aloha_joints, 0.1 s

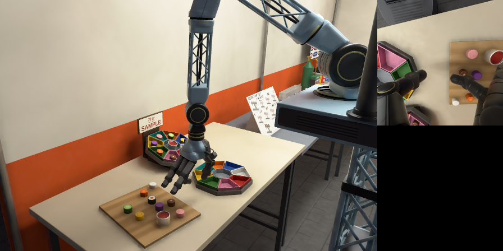R joints -35 52 0 127 -10 2 -33, 448 269 109, 0 -1 -100, 22 98 -1, 53, tips 0 -43 169, 30 125 157, 0 33 160, -30 123 158. Torso joints 750. Camera -190 1100 717, 59 -73 -34, -77 -64 1
[-0.604, 0.901, 0.004, 2.214, -0.174, 0.035, -0.573, 0.35, 0.000, -0.043, 0.169, 0.030, 0.125, 0.157, 0.000, 0.033, 0.160, -0.030, 0.123, 0.158, 0.750]

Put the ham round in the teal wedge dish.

[-0.639, 0.913, 0.009, 2.189, -0.232, 0.049, -0.626, 0.30, 0.000, -0.039, 0.161, 0.030, 0.125, 0.157, 0.000, 0.033, 0.160, -0.030, 0.125, 0.157, 0.750]
